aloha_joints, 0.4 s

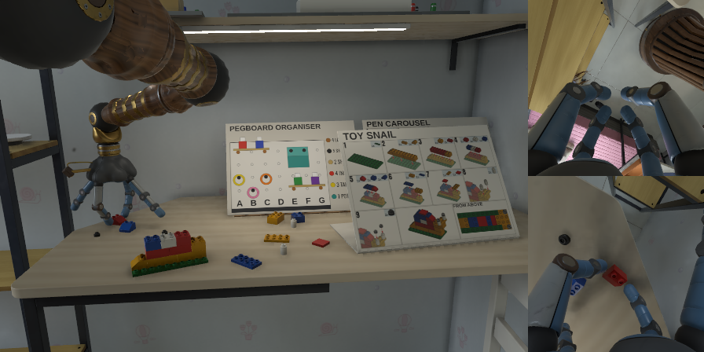R joints 5 83 -100 70 87 -78 72, 733 114 23, 0 0 -100, 99 -12 0, 47, tips 0 -33 179, 146 0 157, 0 33 179, -146 0 158. L joints 95 91 -69 140 -74 102 -44, 386 428 295, 0 0 -100, 0 -100 0, 30, tips 0 25 178, 25 0 178, 0 -25 178, -25 0 178. Torso joints 380. Camera -227 -487 374, 96 17 -23, 17 -99 -2
[1.665, 1.593, -1.212, 2.447, -1.284, 1.780, -0.760, 0.15, 0.000, 0.025, 0.178, 0.025, 0.000, 0.178, 0.000, -0.025, 0.178, -0.025, 0.000, 0.178, 0.085, 1.448, -1.748, 1.215, 1.513, -1.365, 1.265, 0.24, 0.000, -0.033, 0.179, 0.146, 0.000, 0.157, 0.000, 0.033, 0.179, -0.146, 0.000, 0.158, 0.380]

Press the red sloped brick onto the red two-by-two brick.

[1.665, 1.593, -1.212, 2.447, -1.284, 1.780, -0.760, 0.15, 0.000, 0.025, 0.178, 0.025, 0.000, 0.178, 0.000, -0.025, 0.178, -0.025, 0.000, 0.179, 0.084, 1.445, -1.748, 1.213, 1.511, -1.363, 1.264, 0.11, 0.000, -0.020, 0.179, 0.145, 0.000, 0.158, 0.000, 0.021, 0.179, -0.145, 0.000, 0.158, 0.380]
